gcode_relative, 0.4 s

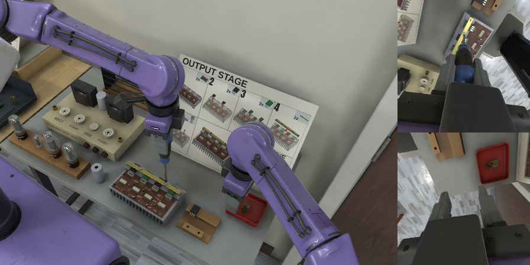R 429 -221 974, 0 0 -100, 100 2 0, 46. L 415 -17 1049, 0 0 -100, -94 -33 0, 29. Base. Camera 10 -355 1709, 55 33 -76, 56 -83 4

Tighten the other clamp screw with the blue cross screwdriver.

T2 G91 G1 X0.3 Y2.0 Z-12.3 A0.0 B0.0 C-6.8 S0.0
